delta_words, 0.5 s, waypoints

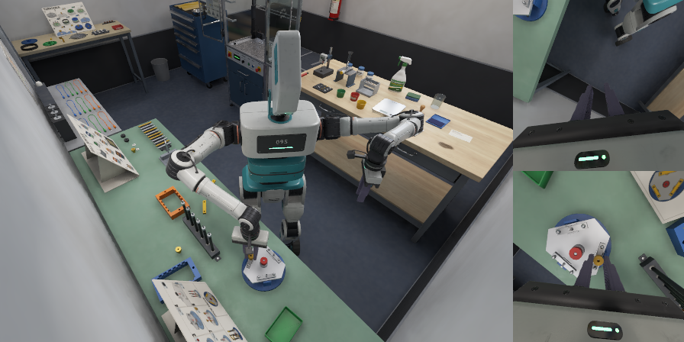R -22 1002 515, 0 100 0, -98 0 18, 24. L 414 822 679, 0 100 0, 18 0 98, 28. Base. Camera 1935, 0 71 70, 100 0 0

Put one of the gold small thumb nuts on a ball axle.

R left 1 near 1 cw 63 close 24 L right 0 B500500500
